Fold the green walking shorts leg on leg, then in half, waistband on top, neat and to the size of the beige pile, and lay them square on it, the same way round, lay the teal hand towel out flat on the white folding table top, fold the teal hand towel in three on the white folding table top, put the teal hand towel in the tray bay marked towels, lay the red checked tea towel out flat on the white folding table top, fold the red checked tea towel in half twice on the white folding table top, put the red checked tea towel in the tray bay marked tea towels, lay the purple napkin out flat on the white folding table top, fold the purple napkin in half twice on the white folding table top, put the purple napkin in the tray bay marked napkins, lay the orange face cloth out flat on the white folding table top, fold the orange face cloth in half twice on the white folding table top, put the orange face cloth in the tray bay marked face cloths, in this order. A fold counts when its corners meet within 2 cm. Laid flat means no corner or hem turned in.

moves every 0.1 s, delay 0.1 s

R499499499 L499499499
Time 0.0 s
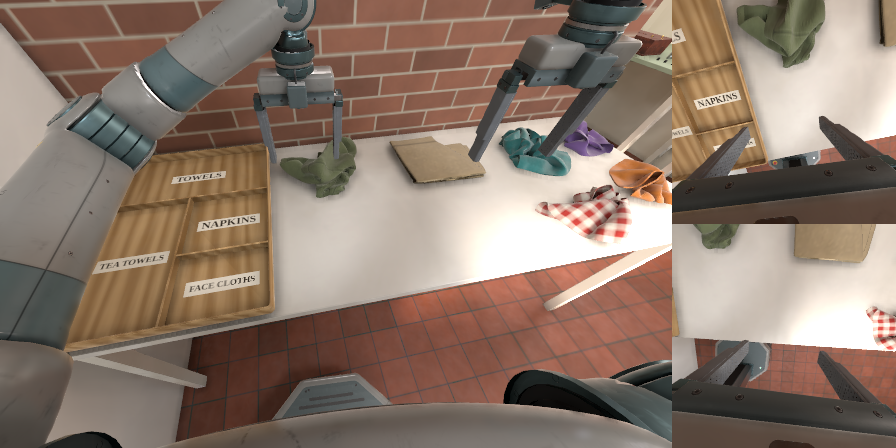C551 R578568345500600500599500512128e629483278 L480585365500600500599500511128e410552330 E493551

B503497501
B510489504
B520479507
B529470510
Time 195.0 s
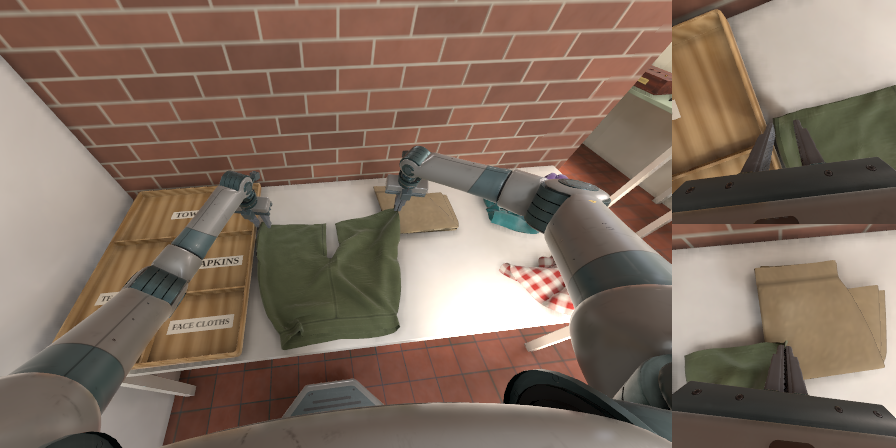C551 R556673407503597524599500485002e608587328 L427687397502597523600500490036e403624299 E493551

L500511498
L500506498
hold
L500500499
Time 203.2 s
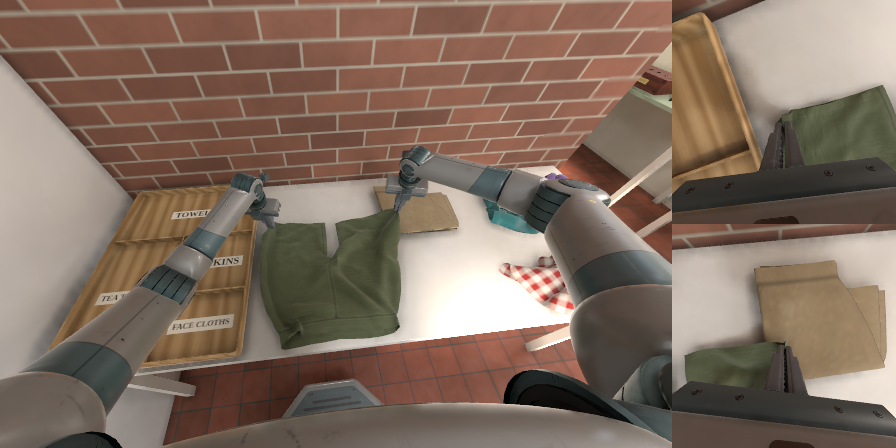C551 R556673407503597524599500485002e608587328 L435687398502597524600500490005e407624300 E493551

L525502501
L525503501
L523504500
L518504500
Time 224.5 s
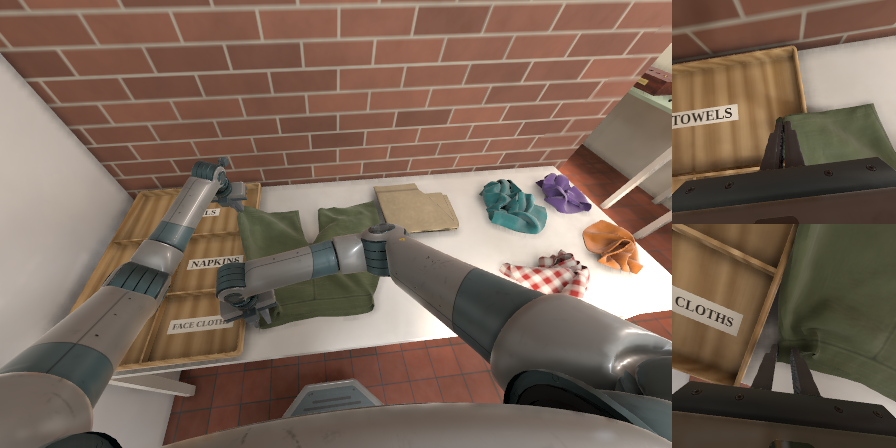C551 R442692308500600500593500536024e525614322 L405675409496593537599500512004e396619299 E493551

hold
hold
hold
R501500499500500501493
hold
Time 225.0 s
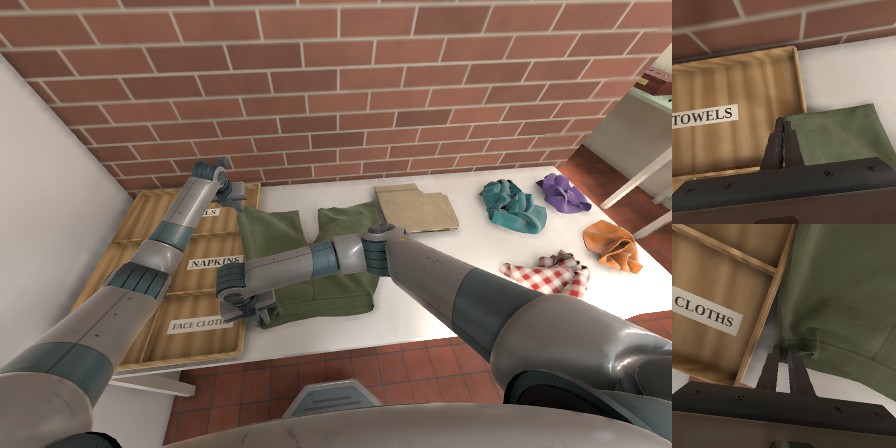C551 R442692308501600500593500536008e525614322 L405675409496593537599500512004e396619299 E493551

hold
hold
R501500499500500500495
hold
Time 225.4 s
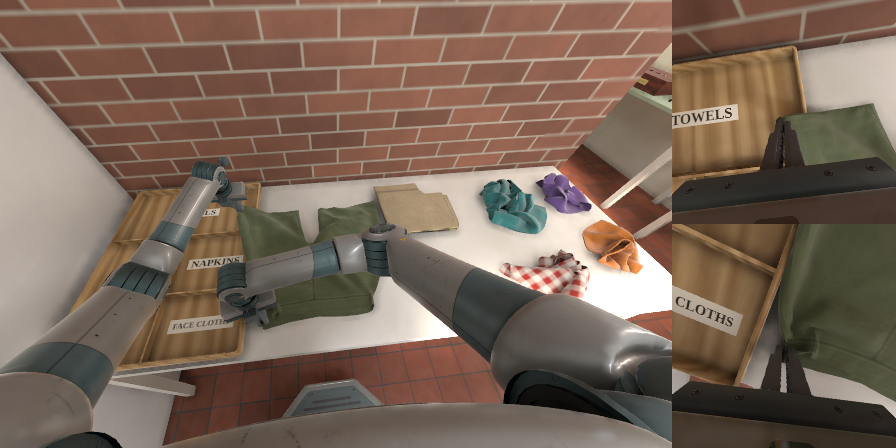C551 R442692308500600500593500536003e526614322 L405675409496593537599500512004e396619299 E493551

hold
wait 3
R501492499500501501500 L502489499501500500500
R502484500500501502500 L505478499502500500500
R504475501500502504500e511490511 L508465499504500500500
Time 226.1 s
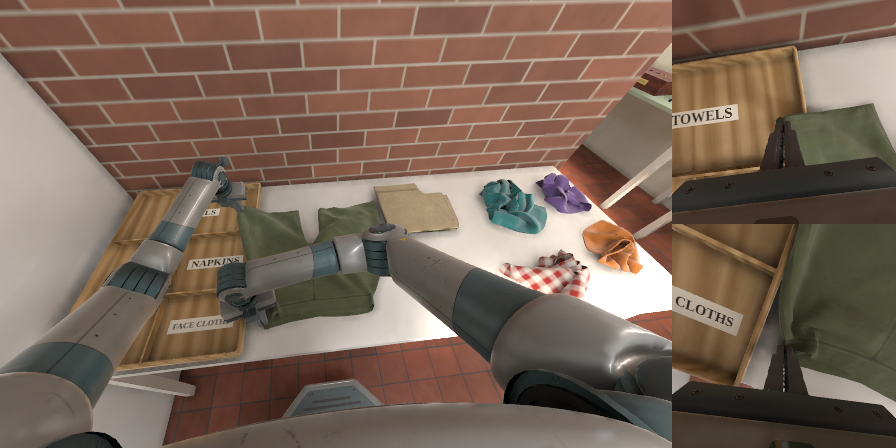C551 R443691307500600500593500536003e526614323 L405674409496593538599500512004e396619299 E493551

R506469501499502505500 L511456499505500501500
R509467502499503505500 L514453500506500501500
R511467501499503505500 L518453502506500501500
R513469501499503505500 L521456503505500500500
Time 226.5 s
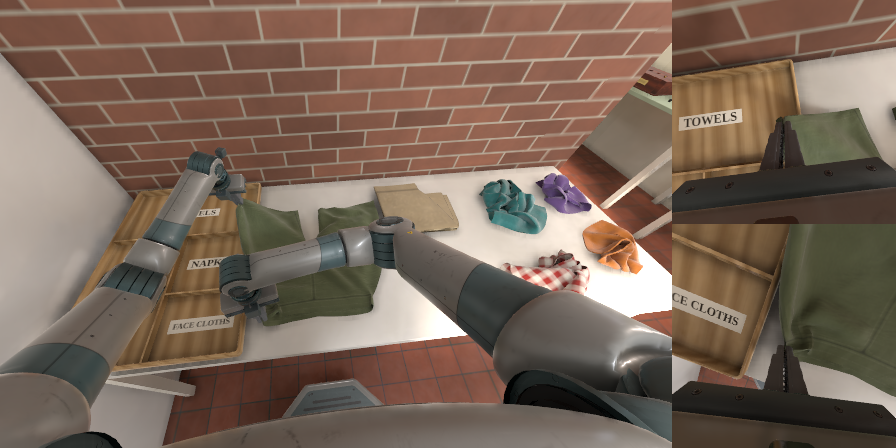C551 R444682308494600499594505534003e532611327 L408662409495590542599500512004e394618299 E493551

R514470502499503506500 L523459504504500500500
R517472502499503505500 L527463505503500500500
R519474502499503505500 L532465505
R522475502499503505500 L537467505e517487520
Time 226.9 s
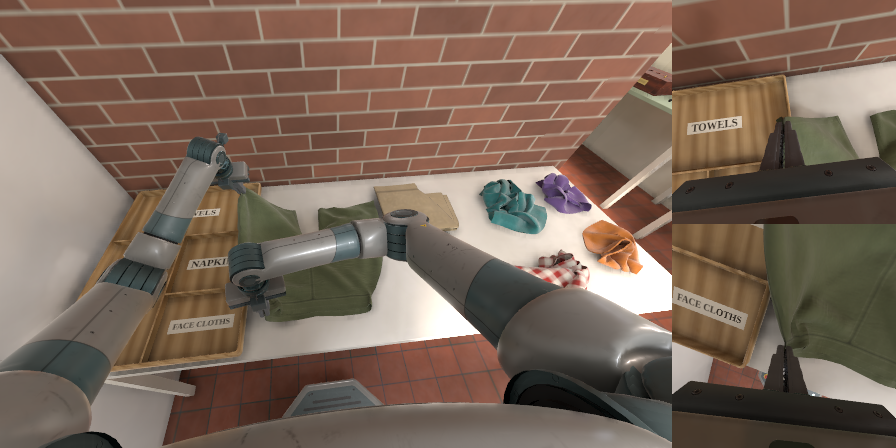C551 R448673309489599499595511531003e540609330 L415649411495589546599500512004e396616302 E493551

R523477502499503505500 L541468505
R526479503499503505500 L544471506
R529482503498503504500e537493507 L545475506
R530484504498503504500 L546479507
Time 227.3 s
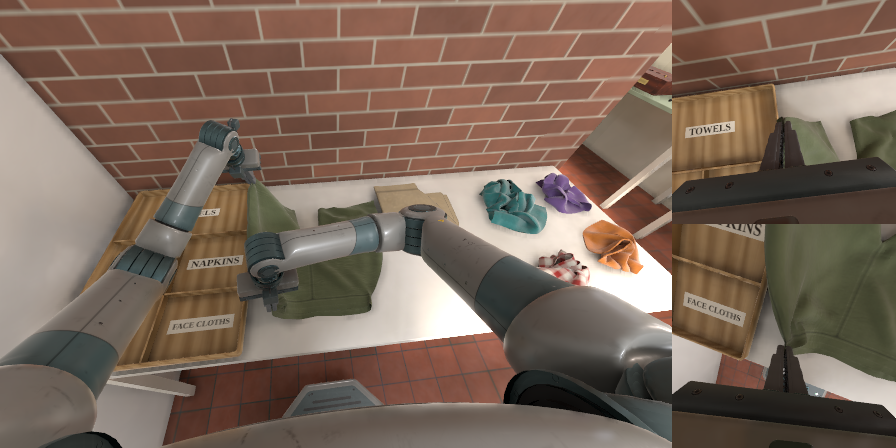C551 R455666310483599498595517527003e550608332 L428640412495588547599500512004e403612308 E493551

R530485504499503504500 L546483507
R530487504499502504500 L547487507
R529488504499502504500 L547490506
R529489503499502504500 L547491507
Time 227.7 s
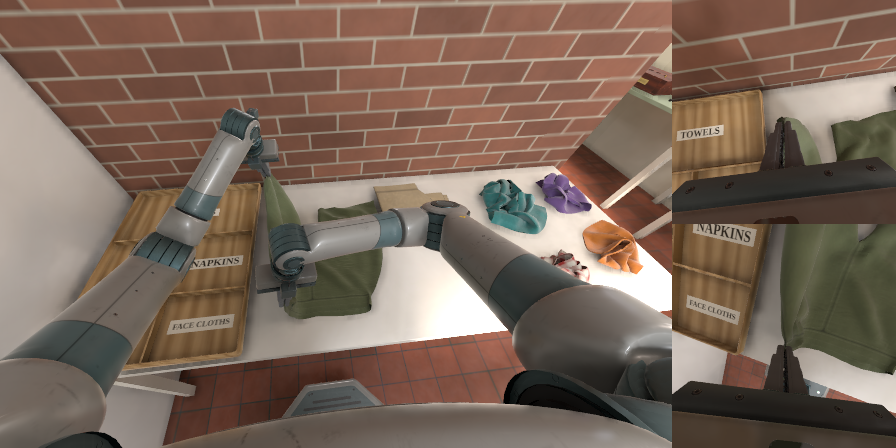C551 R464662312479598498595521524003e562606333 L441636415495588546599500512004e412609314 E493551

R529491503498503504500 L547492507
R530491503498503504500 L547494508
R530492503498502504500 L547495508
R527493503499502504500 L542496505
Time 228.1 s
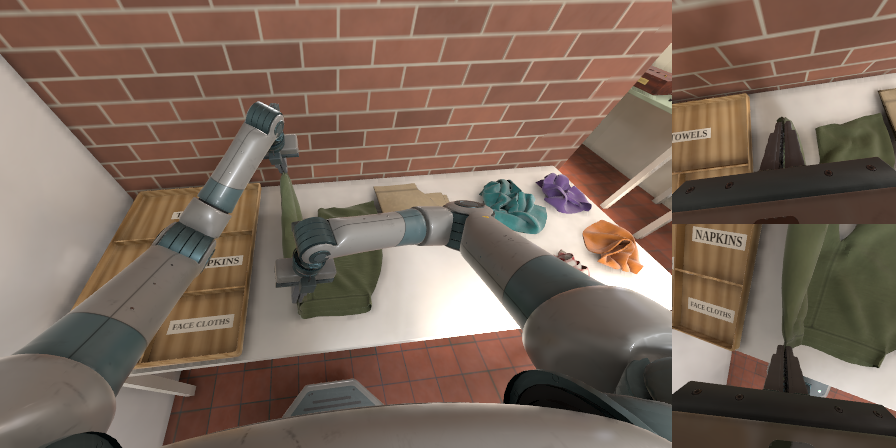C551 R472659313475597497594525522003e571606332 L454634417495589546599500512004e420607317 E493551

R522496503 L533498502
L521498500
R506498500
hold
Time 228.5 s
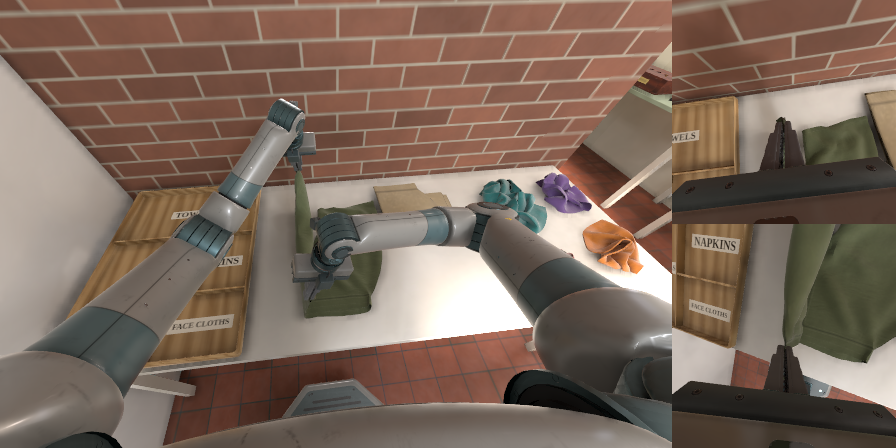C551 R479658314471596497594529520003e581605330 L465633419494588546599500512004e429605319 E493551

hold
L500498499
hold
hold
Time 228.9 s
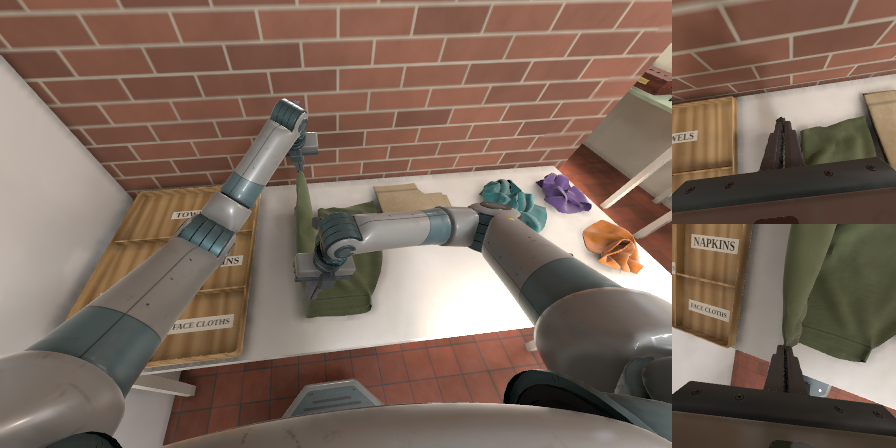C551 R480658314471596497594529520003e582605330 L466633419495588546599500512004e429605319 E493551

hold
Le496495503
Le488488505
Le479481508
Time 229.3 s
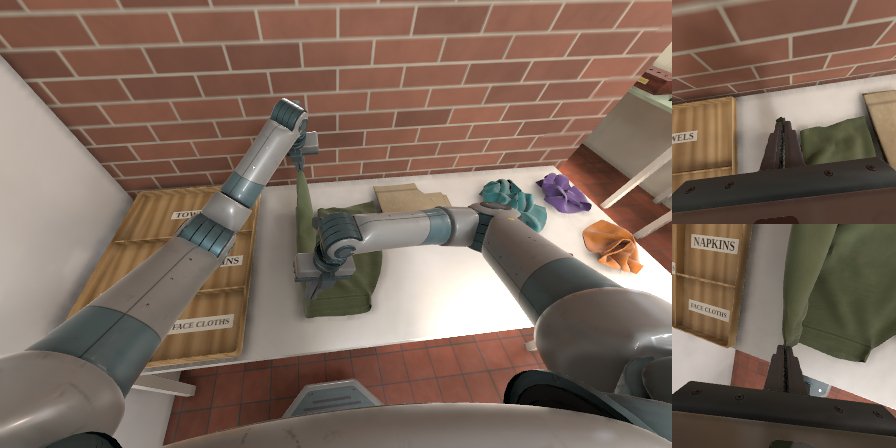C551 R480658314471596497594529520003e581605330 L466633419495588546599500512004e429605320 E493551

Le475475509
Le474471510
Le475469510
Le477467510
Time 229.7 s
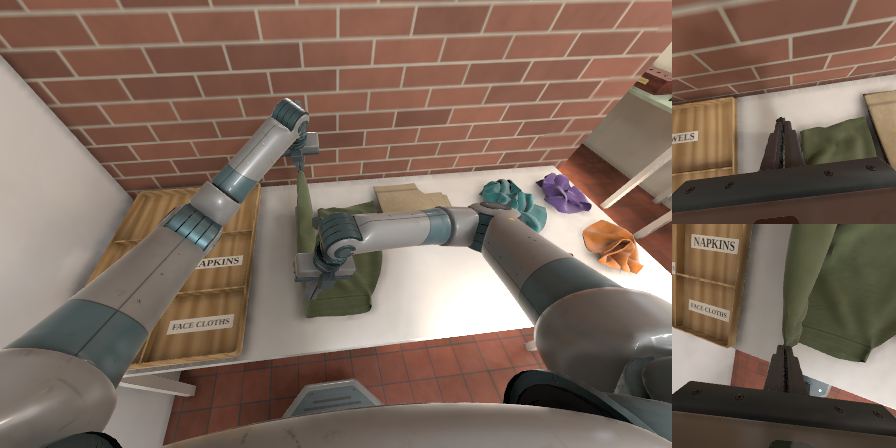C551 R480658314471596497594529520003e582605330 L467633419494588547599500512004e420596323 E493551

Le479466510
Le481464510
Le484463509
Le486462509
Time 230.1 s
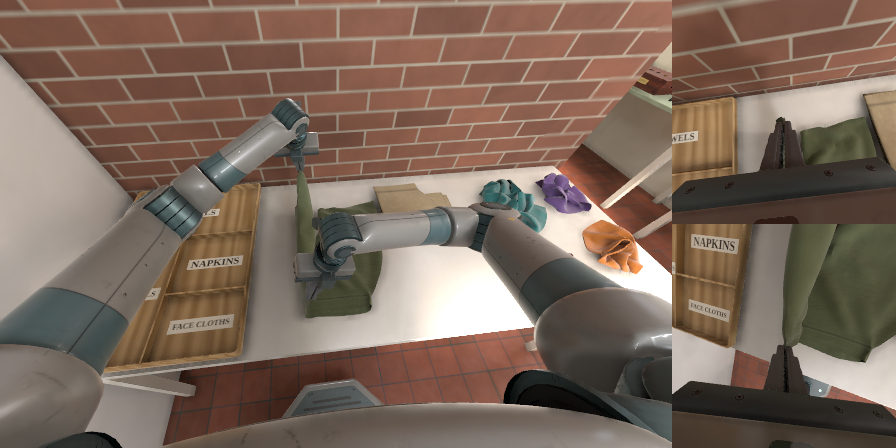C551 R480658314471596497594529520003e582605330 L467633419494588547599500512004e415588325 E493551

Le489461508
Le492460508
Le495460507
Le498460507
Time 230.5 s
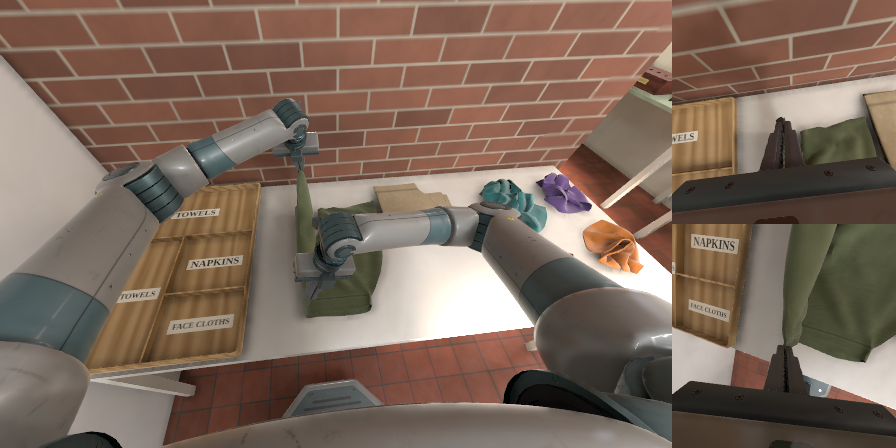C551 R480658314471596497594529520003e582605330 L467633419494588547599500512004e409573328 E493551

Le501460507
Le502466505
R500499499
hold
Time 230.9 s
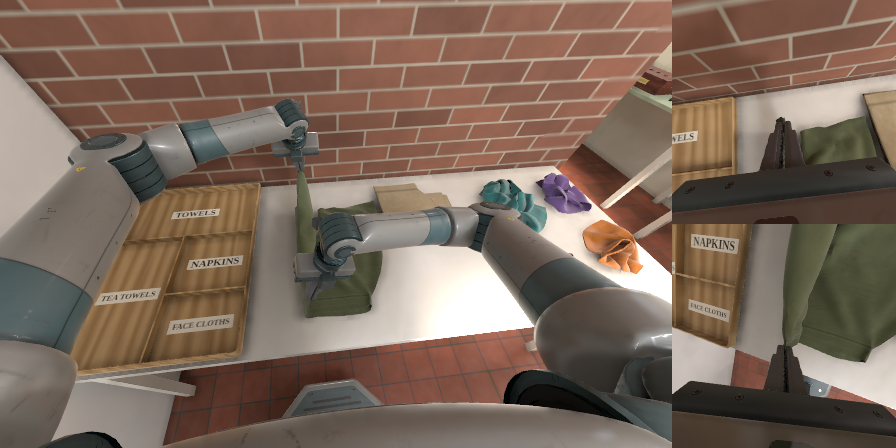C551 R480658314472596497594529520003e582605330 L467633419494588547599500512004e409564329 E493551

hold
hold
hold
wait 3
R499499498 L499499498 B501499500
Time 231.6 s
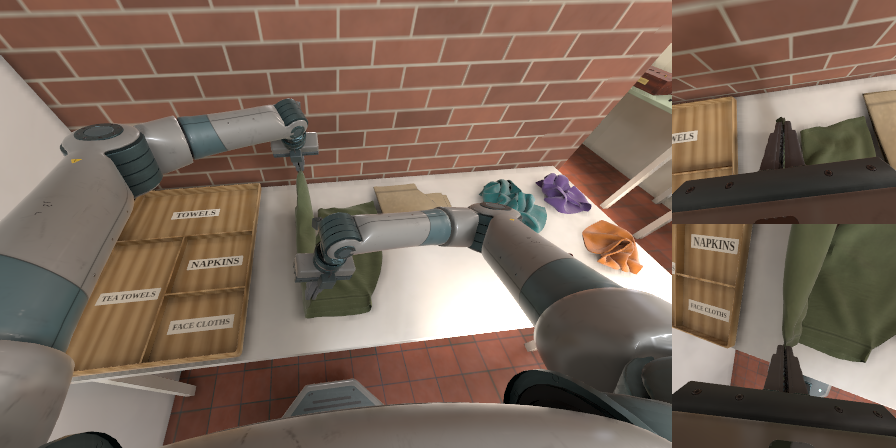C551 R480658314471596497594529520003e582605330 L466634419495588546599500512004e409561329 E493551

R497499498 L497499497 B501498500
R496499497 L496499497 B501496500
R494499496 L494499496 B501495500
R493499495 L493498495 B502493500
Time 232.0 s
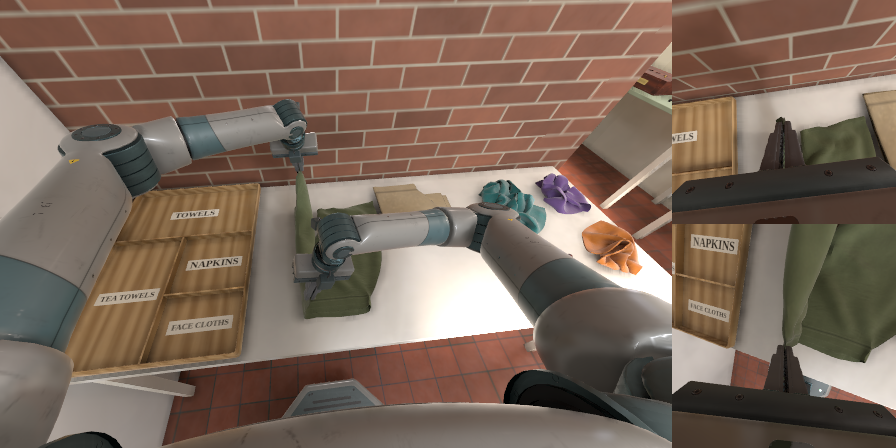C551 R479658314472596497594529520003e581606330 L465634418495588546599500512004e408561329 E493551

R491499495 L491498495 B503492500
R490499495 L490499495 B503491500
R488500494 L489499494 B503491500
R487499493 L486499493 B503490500
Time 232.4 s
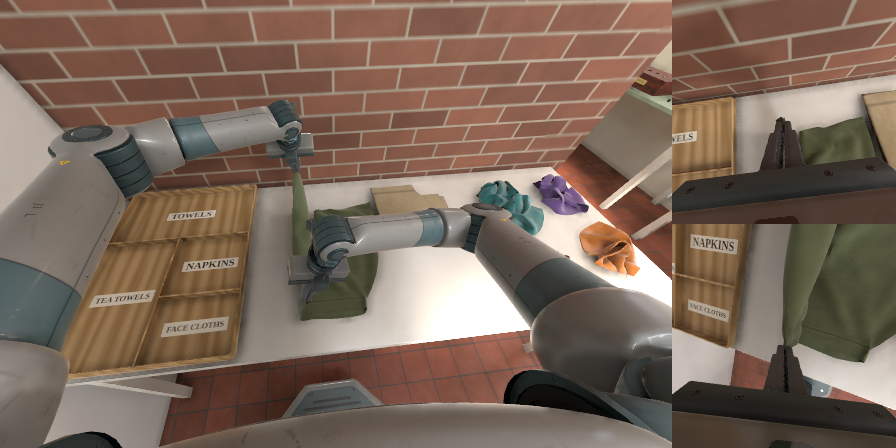C551 R476658312471596496594529520003e577607330 L462634417495588547599500512004e404561328 E493551

R485499492 L485498492 B504488500
R484499492 L484499491e486499495 B504487500
R484499491 L484499491e485497495 B504486500
R483499491e481502503 L483499491 B504486500
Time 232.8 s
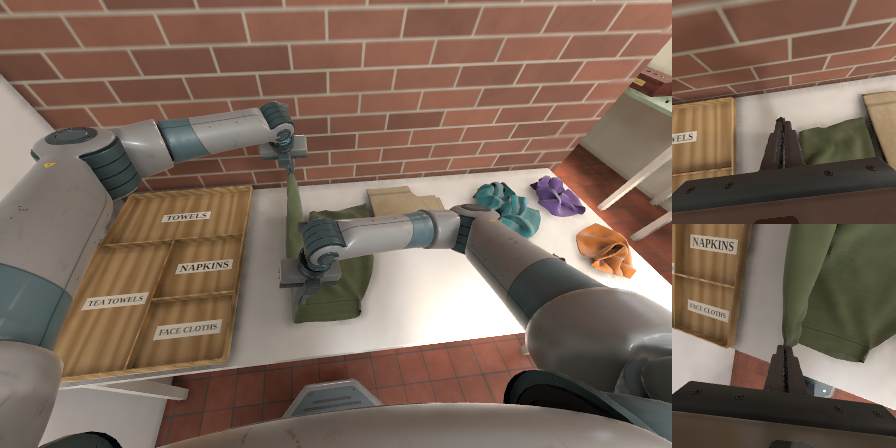C551 R471658310472596497594528520003e571608331 L457634415495588547599500512004e399561326 E493551

R481499490500500501500e480502503 L482498490 B505485500
R480499490e479500502 L480498490 B505485500
R480499489 L480499490 B505484500
R480499489 L479499490 B505484500
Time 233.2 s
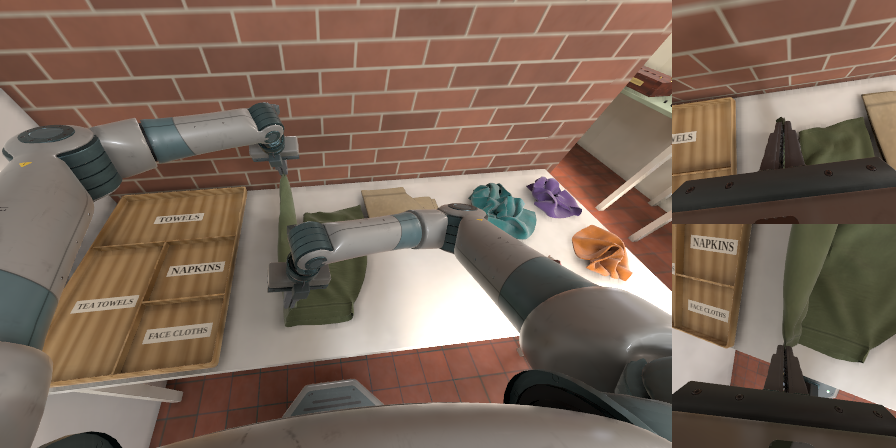C551 R465658308471596497594529520003e565608332 L451633412495588547599500512004e393559324 E493551

R479499489 L480499489 B505484500
R479499490 L479499489 B505484500
R479499490 L479499489 B505484499
R479499490 L479499489 B505484500
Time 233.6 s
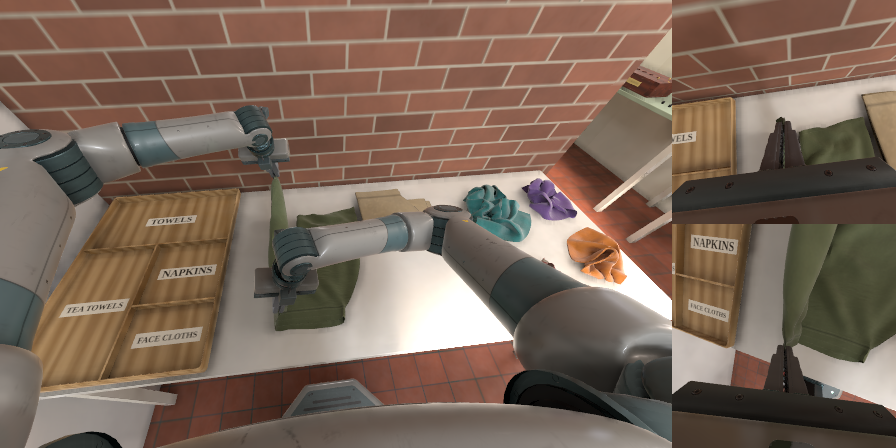C551 R459658305471596496594529520003e558609331 L446633410495588547599500512004e388559321 E493551

R480499489 L480499489 B505484500
R480499489 L480499489 B505484500
R481499490 L481498490 B505484500
R481499490 L482498491 B505485500
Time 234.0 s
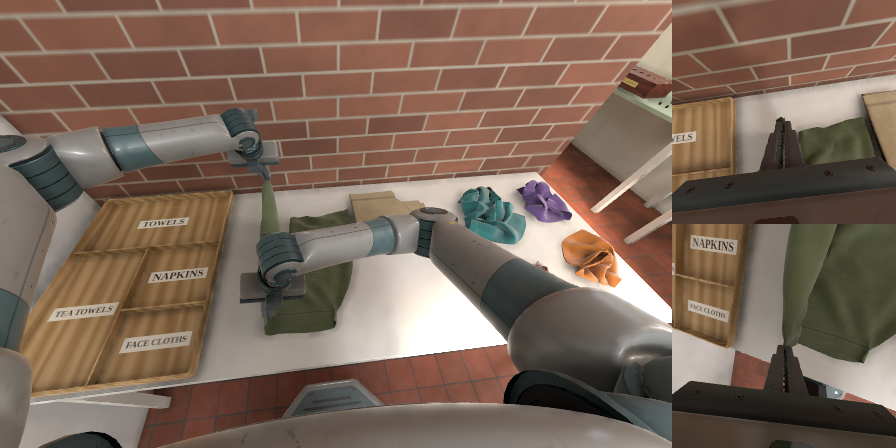C551 R452658302471596496594529520003e550610330 L438633406495588547599500512004e381560317 E493551

R482499491 L483498491 B505486500
R483499491 L483499491 B504487500
R484499491 L483499491 B504488500
R485498491 L485498492e490497493 B504489500
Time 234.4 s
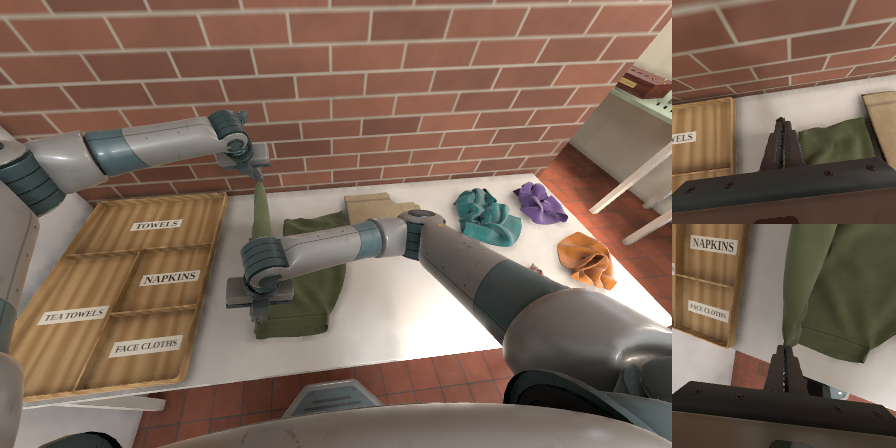C551 R446658299471596496594529520003e543611329 L433633404495588546599500512004e376560313 E493551

R487499492 L487498493 B503489500
R488499494 L488498494 B503490500
R490499494 L490499493 B503492500
R491499495 L492499494 B502493500
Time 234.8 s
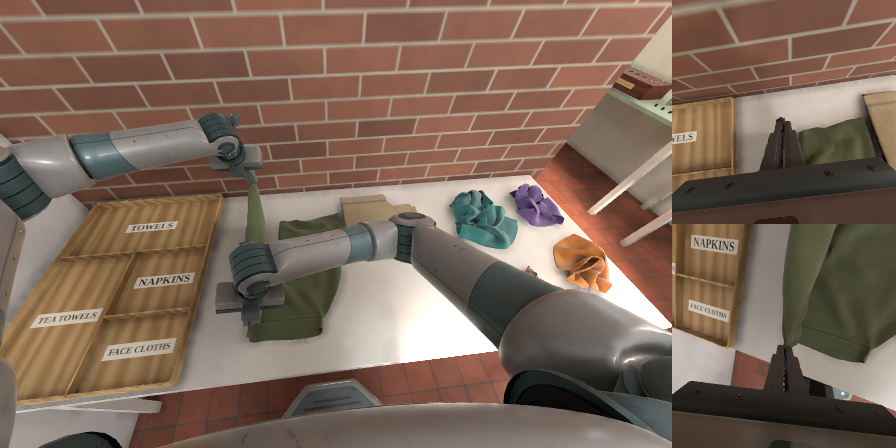C551 R442659298471596497594529520003e540611328 L429634402495588547599500512004e373559312 E493551

R492499495 L492499495 B501494500
R494499495 L494498496 B501495500
R496498496 L496498496 B501497500
hold
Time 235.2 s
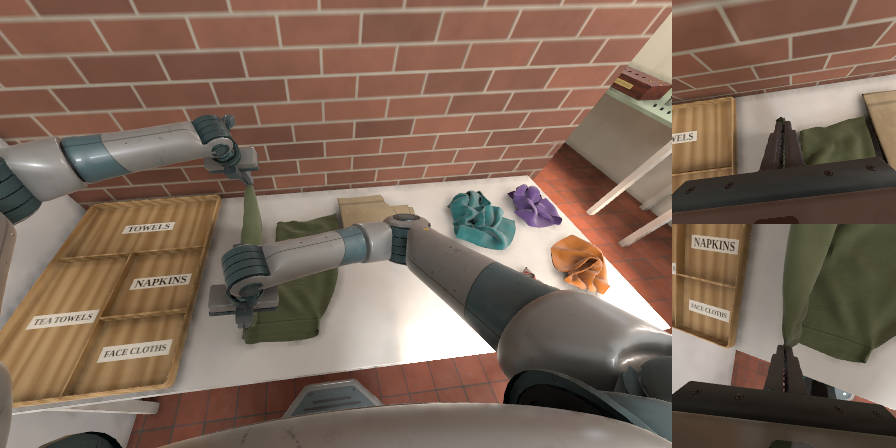C551 R440659296471596497594529520003e537612327 L426634401495588547599500512004e371559310 E493551

B501499500
hold
R501499499
hold
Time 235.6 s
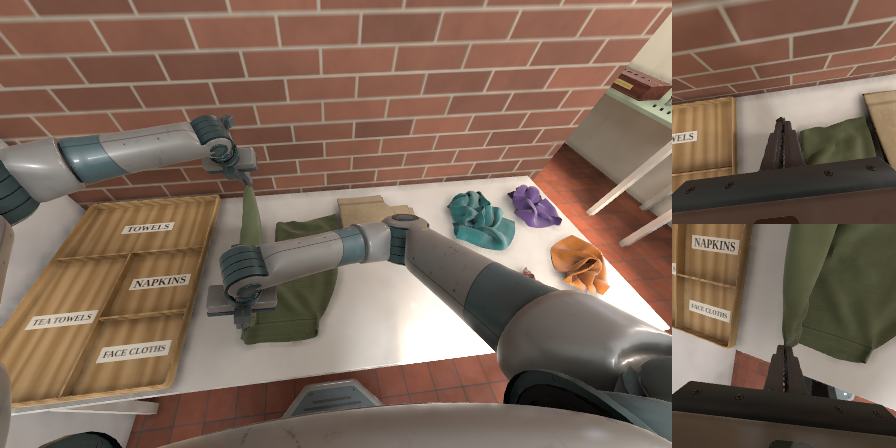C551 R439658296471596497594529520003e536612327 L426634401495588546599500512004e371559309 E493551

hold
hold
hold
hold
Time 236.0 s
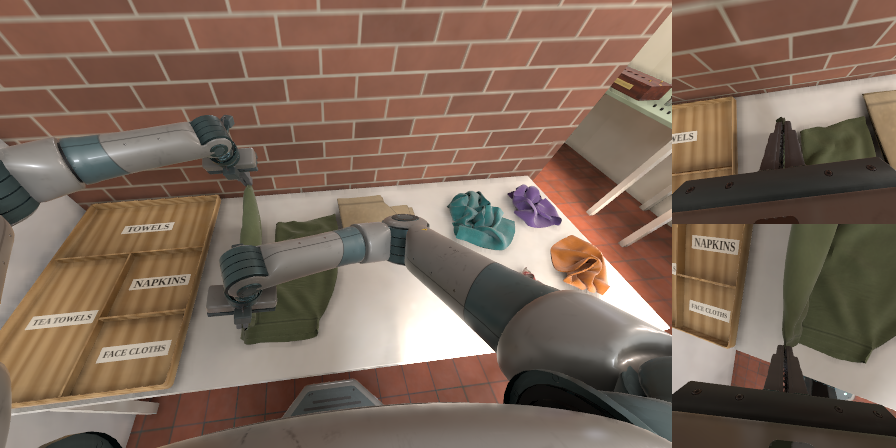C551 R439659296471596497594529520003e536612327 L426634401495588546599500512004e371559310 E493551

hold
hold
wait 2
R507499500500500501500 L510499500
R513499501500501502500 L519500502
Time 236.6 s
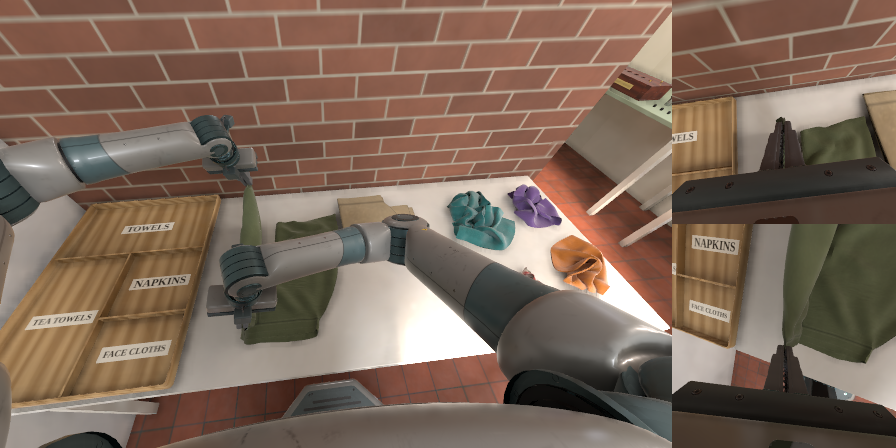C551 R439659296471596497594529520003e537612327 L426634401495588546599500512004e371559310 E493551

R520499502499501503500 L531500504
R525499503499502503500 L539500505
R527499503499502503500 L542502505
R527500503499502503500 L544503505e531504520
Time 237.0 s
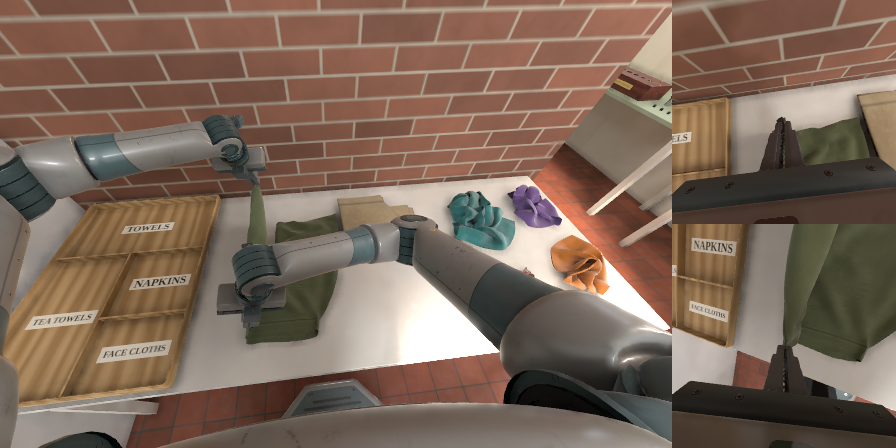C551 R444659297469595496593531519003e543613328 L433635402495588546599500512004e376560313 E493551

R527501503499502503500 L544505504501500500500e533504520
R527502503499502503500 L544505504
R527502503499502504500 L543505505
R527503504499502504500 L543506505
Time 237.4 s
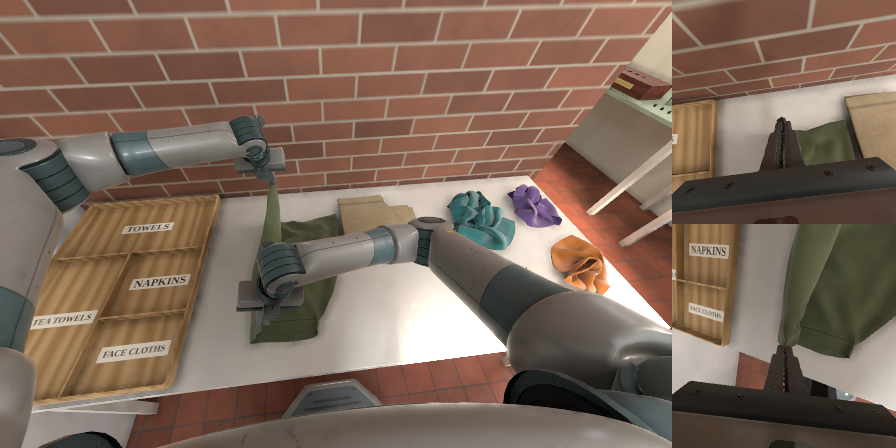C551 R453659298465594496592535516003e556615327 L448637404495588547599500512004e388562320 E493551

R526504505498502504500 L542509504
R526506505498502504500 L542513503
R525507505498502504500 L540516503e537512514
R524509505499502504500 L539519504
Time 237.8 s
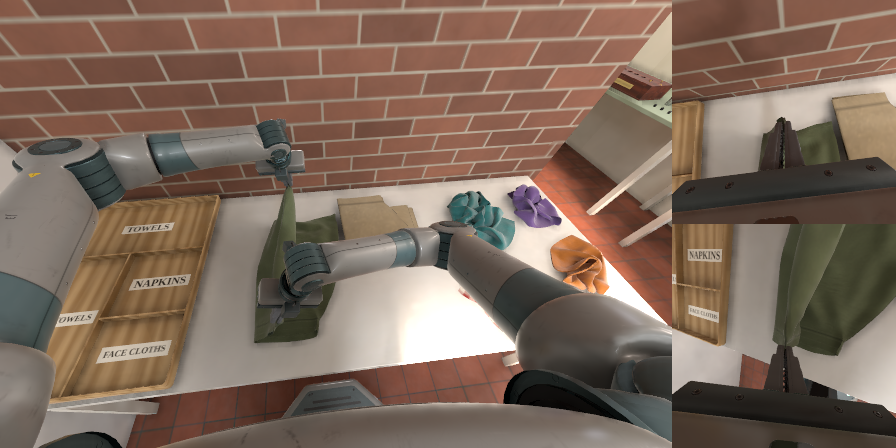C551 R461661300461592495591539513003e568617325 L460640406495588547599500512004e398565325 E493551

R523511505499502504500 L537522505
R523513504499502504500e538502490 L537524505501501500500
R522515503499502504500 L535525505
R522515501499502504500 L533526505
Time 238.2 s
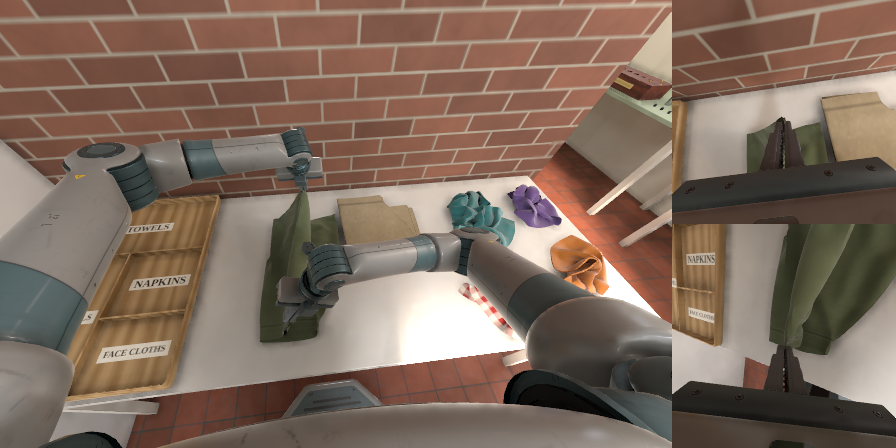C551 R467664302458590495590543511003e577618323 L471646407494588547599500512004e406569328 E493551

R521515502499502504500 L531528505
R520516503498502504500 L531529504
R519518503498502504500 L530532503e538520502
R518519503498502504500 L529533502e538520501
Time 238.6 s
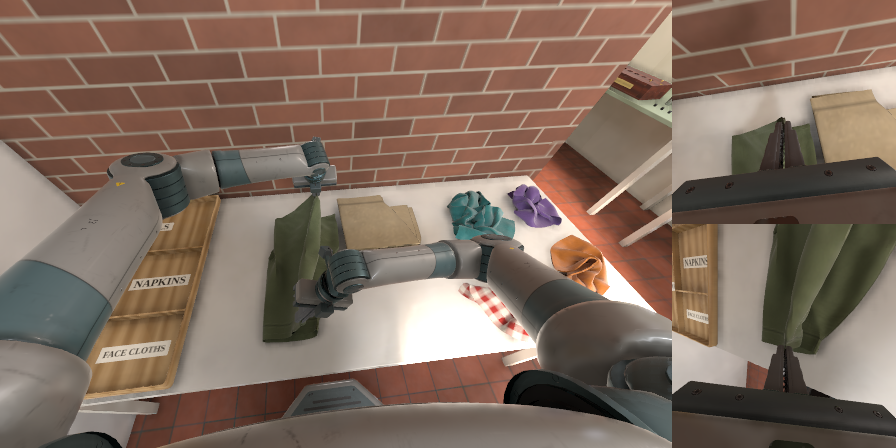C551 R474670303453588495588547508003e590620317 L482656409495588547599500511004e420577329 E493551

R516520502499503504500 L525535502
R514521501499503504500 L522536501
R511522500499503505500 L517538501
R508524499498502505500 L513539502
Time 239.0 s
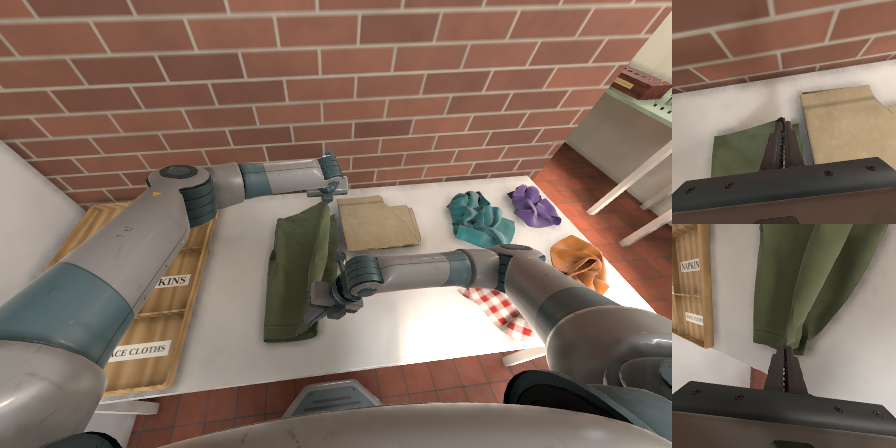C551 R479676304450586494586550506003e597621312 L489667410494588547599500511004e428582329 E493551

R507526499498502505500 L510541501
R506526500498502504500 L509540501
R505523500498502504500 L508535500
R504518500499502503500 L506528500
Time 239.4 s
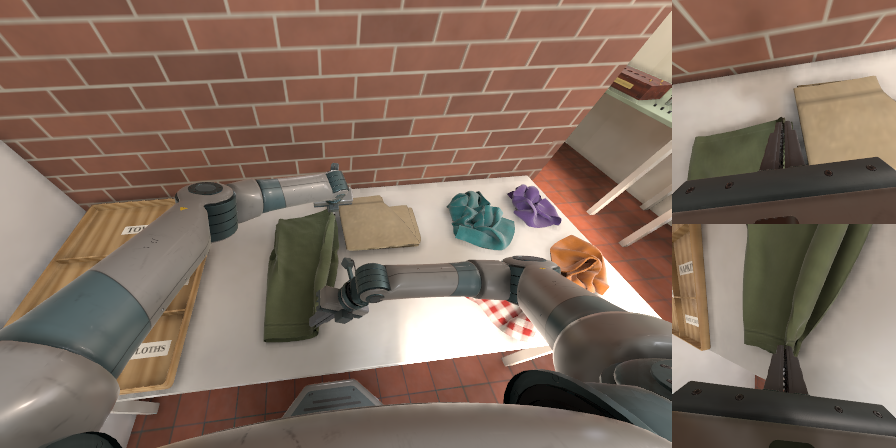C551 R481683304445583494583555503003e602623306 L493679411495588547599500511004e436590327 E493551

R502511499 L504517499
L501509499
hold
hold
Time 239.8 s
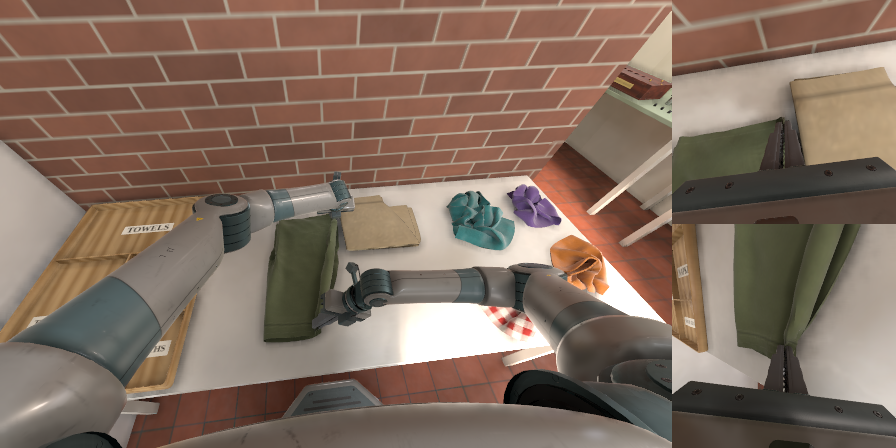C551 R482688304443582494582557501003e604625303 L494687412495588547599500511004e441595325 E493551

hold
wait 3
L498499498
Le503497502
hold
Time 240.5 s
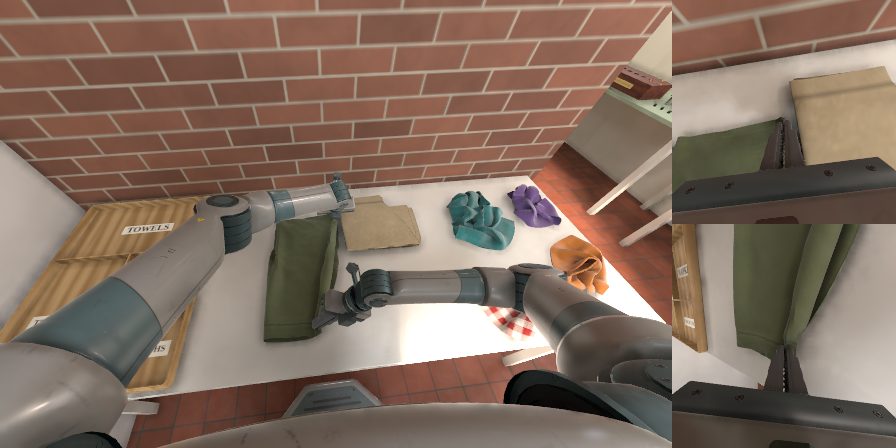C551 R482688304443582494582557501003e605625303 L495687412495588547599500511004e441595325 E493551

hold
hold
hold
hold
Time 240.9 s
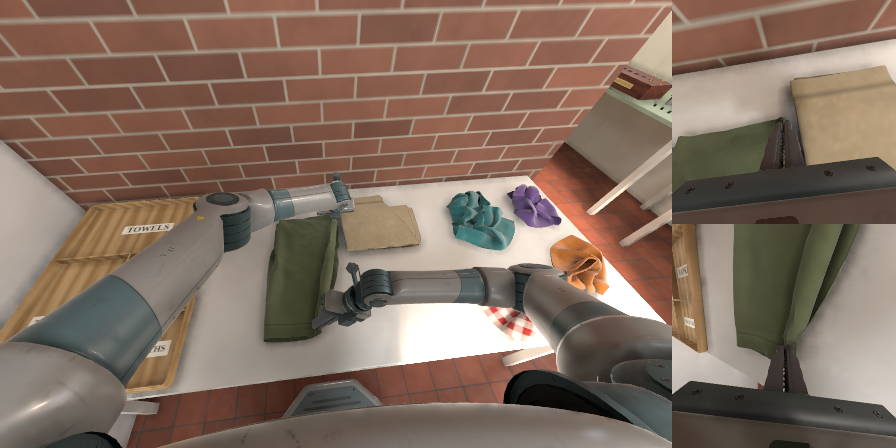C551 R482688304443582494582557501003e605625303 L494687412495588547599500511004e441594325 E493551

hold
R500502499 L500500499
R502504499500500500514 L501502499500500500514
R503504499500500500508 L501502498500500500507
R503501499500500500508 L500500498500500500504
R502498499 L499498498
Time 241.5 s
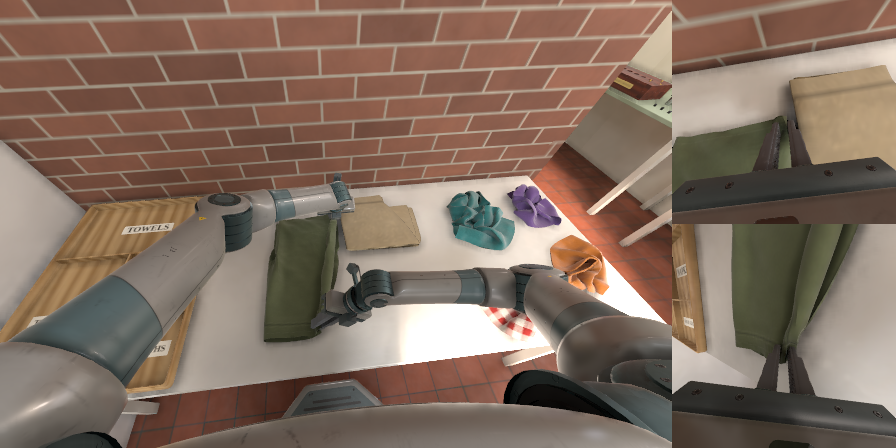C551 R483689304443582494582557501011e605625303 L495688412495588547599500511011e442595325 E493551

R503495500500500500504 L498495498500500500513
R507489501e507491506 L498490497
R511483501500500500504e512486507 L498484494500500500504
R514475501 L497476491
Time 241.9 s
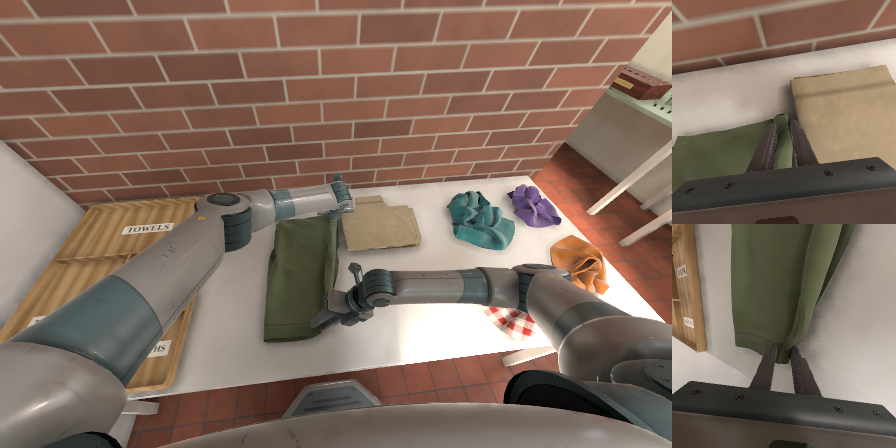C551 R485687305443582494582557501030e608622304 L495687411494588547599500511030e440593326 E493551

R515471501500500499503 L496469488500500500503
R511469500501498493500 L493465486498500500500
R508470499502497487503 L490463486496500499503
R504469499504496481500 L484462485495500499500
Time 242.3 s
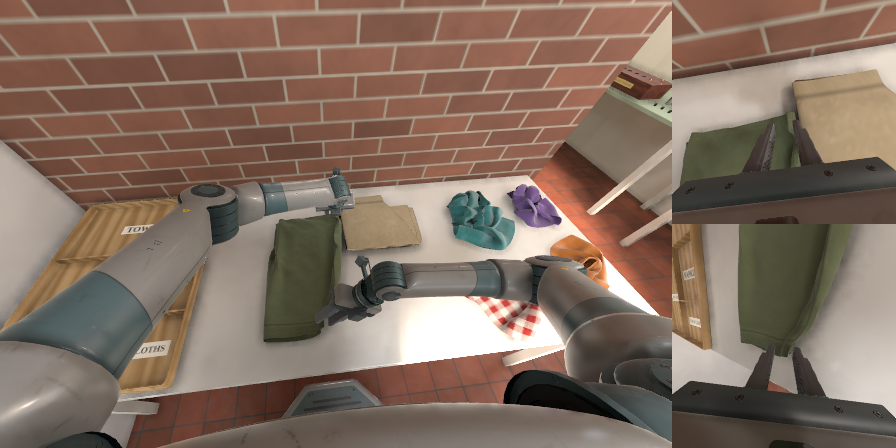C551 R489679305445584494584555501036e609617308 L493677408494588547599501511036e432588328 E493551

R503469499504496478503 L479461484494500499500e469474505
R502467498505496477500 L473458482494500499500e464472504
R501466497504496477500 L471456481494500500504e463471503
R501468497504496480500 L472461482495500500500e465475501
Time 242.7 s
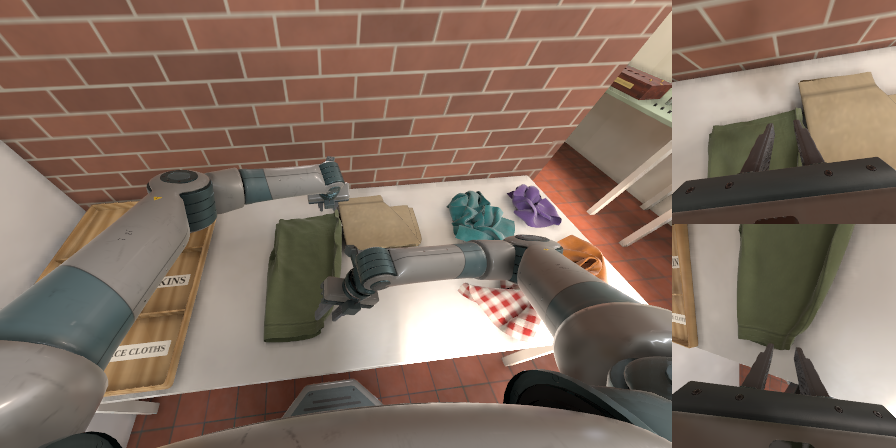C551 R490670305465594496593535507039e595613320 L487666403495591542599500511040e421580329 E493551

R501473497503497483500 L476469485496500500500
R501482498503498489500 L483480490
R500490498502498494504 L491489494
hold
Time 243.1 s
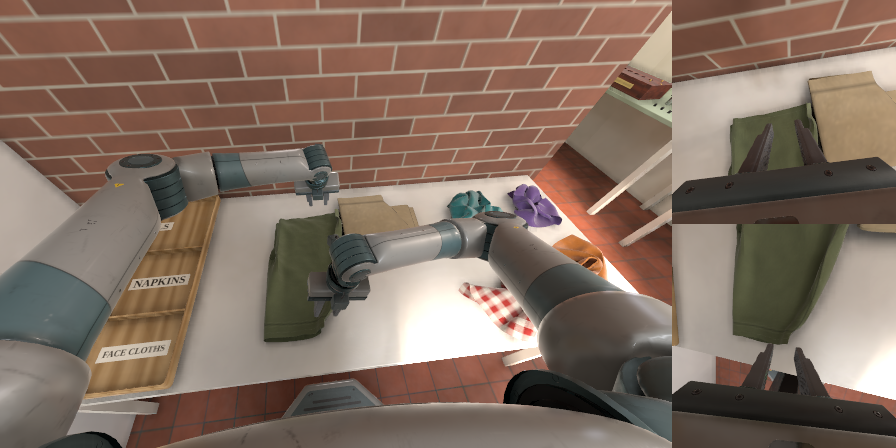C551 R491661305480598498597520510039e585608327 L481656399496592538599500511040e414574329 E493551

R500498498500499499497
R500499499
hold
hold
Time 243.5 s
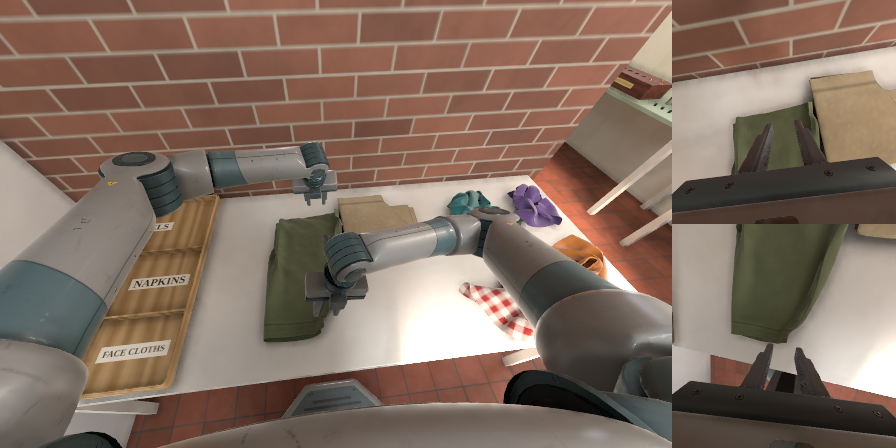C551 R491660304482598498598518512040e582608329 L480655399495592538599500511040e413574329 E493551

hold
R507498506501501499500 L485498494499500500500
R516497514501501498497 L469497489498500500500
R527497526502501497507 L451494483497500499500e455494487
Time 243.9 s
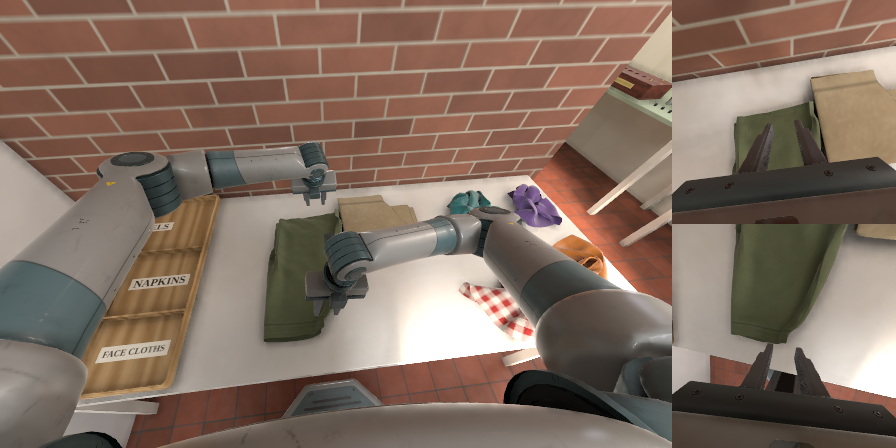C551 R491660305483599498598517511040e582607329 L478655398495593537599501511040e412573328 E493551

R535497534502500496500 L440491478496500499500e445490483
R538496540503500495500 L434491472495500499500e440489478
R537495543503500495497 L433492467494500499500e439491474
R535495546503500495500 L436493465494500499500e443492472
